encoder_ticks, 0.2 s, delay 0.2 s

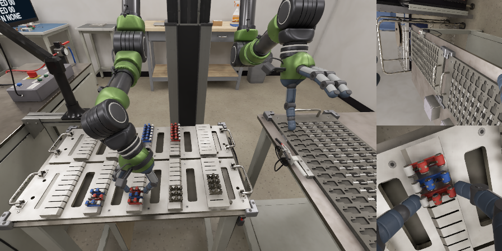R joints 1 31 53 32 -77 97, 665 -195 45, 0 -14 -99, -23 -96 14, 60, tips 0 -28 146, 12 24 149, -12 74 147. L joints 0 14 114 0 -106 0, 671 221 303, 88 0 -47, -47 0 -88, 126, tips 0 75 145, 12 -74 147, -12 -74 147. Torso joints 694. Base. Camera 987 -71 512, -79 6 -61, 6 100 2
2059,2406,2656,2408,1168,3147,60,0,-28,146,12,24,149,-12,74,147,2049,2210,3340,2050,847,2050,126,0,75,145,12,-74,147,-12,-74,147,694,0,0,2048

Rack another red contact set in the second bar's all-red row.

2059,2406,2655,2408,1168,3147,44,0,-24,146,12,21,149,-12,74,147,2048,2210,3340,2050,847,2050,126,0,75,145,12,-74,147,-12,-74,147,694,0,0,2048
